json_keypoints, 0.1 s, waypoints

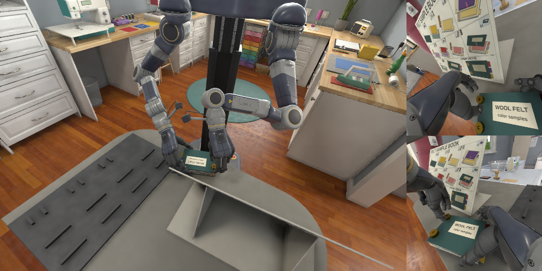R 427 -84 31, 5 70 -72, 100 2 9, 96, tips 17 -13 122, 21 114 119, 4 100 124, -12 115 117, -28 112 97. L 456 22 59, 0 0 -100, -87 -49 0, 37, tips 15 -21 125, 24 -72 125, 7 -73 126, -10 -41 66, -22 -39 60. Base. Camera 883 -4 597, -73 -5 -69, -14 99 7
{"right": {"points": [420.9, -167.8, 117.1, 369.0, -85.6, 26.0, 484.5, -82.9, 36.5], "thumb": [16.5, -13.5, 122.1], "index": [20.9, 113.6, 119.3], "middle": [3.7, 100.0, 123.9], "ring": [-12.4, 115.0, 117.2], "little": [-28.2, 112.3, 96.6]}, "left": {"points": [456.6, 21.5, 179.5, 431.7, 7.9, 59.5, 481.1, 35.5, 59.4], "thumb": [15.0, -20.9, 124.6], "index": [23.6, -72.1, 125.4], "middle": [6.7, -72.9, 125.7], "ring": [-9.9, -40.6, 65.9], "little": [-21.7, -39.1, 59.6]}, "base": [0.0, 0.0, 0.000]}

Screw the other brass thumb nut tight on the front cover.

{"right": {"points": [421.0, -167.2, 116.9, 371.8, -84.9, 26.2, 481.4, -82.2, 35.9], "thumb": [16.3, -9.8, 123.2], "index": [21.0, 114.5, 118.8], "middle": [3.9, 95.6, 124.3], "ring": [-12.5, 115.0, 117.3], "little": [-28.2, 112.9, 96.0]}, "left": {"points": [456.2, 21.6, 179.5, 431.2, 8.0, 59.5, 481.3, 35.7, 59.5], "thumb": [14.4, -20.8, 124.1], "index": [23.8, -72.1, 125.7], "ring": [-10.1, -40.7, 65.3], "little": [-21.6, -38.8, 59.7]}, "base": [0.0, 0.3, -0.001]}
